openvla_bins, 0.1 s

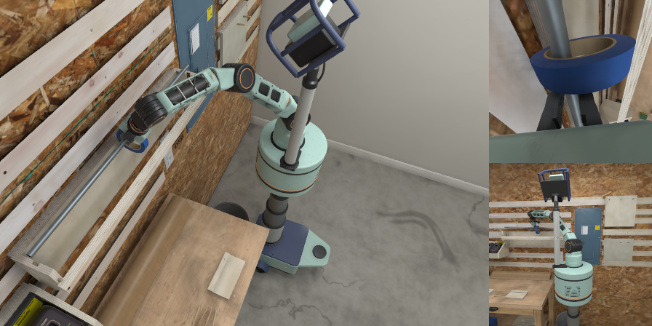R -418 -74 1180, -60 35 72, 73 61 31, 17. Camera 1642, 5 -61 -79

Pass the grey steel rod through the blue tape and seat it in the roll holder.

128 128 128 128 128 128 0
